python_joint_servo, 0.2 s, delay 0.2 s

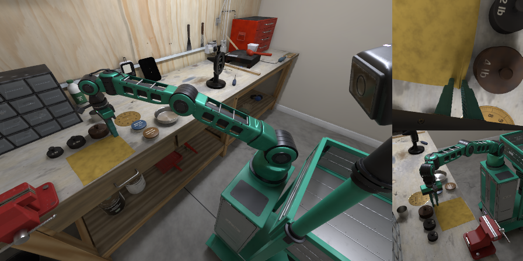R joints -31 61 0 28 -29 91 -32, 937 389 13, -1 0 -100, 100 3 -1, 17. Camera 217 508 556, 52 -54 -67, -72 -69 0
arm.servo_j([-0.533, 1.070, 0.002, 0.487, -0.510, 1.580, -0.554])
arm.gripper.move(0.017)

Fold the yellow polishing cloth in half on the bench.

arm.servo_j([-0.541, 1.037, -0.023, 0.562, -0.535, 1.532, -0.541])
arm.gripper.move(0.006)
